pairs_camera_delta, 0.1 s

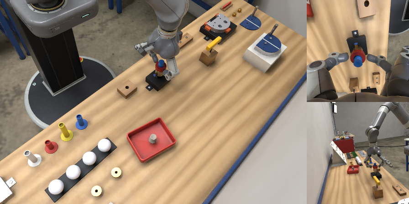R 27 -130 922, -9 51 86, -53 -75 39, 49, tips 0 -37 158, 30 123 159, 0 35 161, -30 122 159. Camera 809, 9 -51 -86

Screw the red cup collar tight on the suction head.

position x=+0 y=-1 z=+0 rotation rx=+0.0 ry=+0.1 rz=+0.2 grip=-2 thumb thumb_x=+0 thumb_y=+2 thumb_z=-1 index index_x=+0 index_y=+3 index_z=-3 middle middle_x=+0 middle_y=-2 middle_z=+0 ring ring_x=+0 ring_y=+3 ring_z=-3
